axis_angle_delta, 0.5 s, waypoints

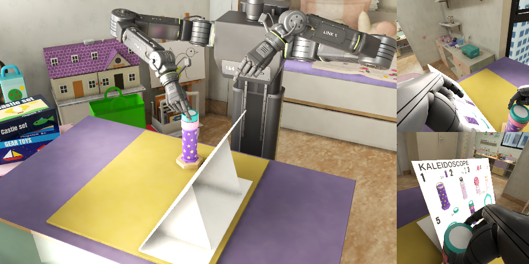R 445 -94 207, -18 47 -87, 94 35 0, 29, tips 13 16 104, 13 78 106, 5 38 53, -9 36 47, -18 35 43. L 464 86 386, -11 -49 -87, -98 20 1, 38, tips 12 -5 104, 13 -74 105, 5 -37 62, -9 -34 55, -19 -33 49. Base. Camera 1560 408 868, -79 -33 -52, -39 92 0

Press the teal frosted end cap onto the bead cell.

right position: 0.1 -0.1 -1.5; rotation: -0.96 0.27 -0.06 0.1; gripper: 1.4; thumb: 0.1 1.6 -0.4; index: 0.1 -1.7 0.0; middle: 0.0 0.0 0.0; ring: 0.0 0.0 0.0; little: 0.0 0.0 0.0
left position: 0.0 0.0 0.0; gripper: 3.8; thumb: 0.0 0.1 0.0; index: 0.0 0.0 0.0; middle: 0.0 0.0 0.0; ring: 0.0 0.0 0.0; little: 0.0 0.0 0.0
base: 0.0 0.0 0.0
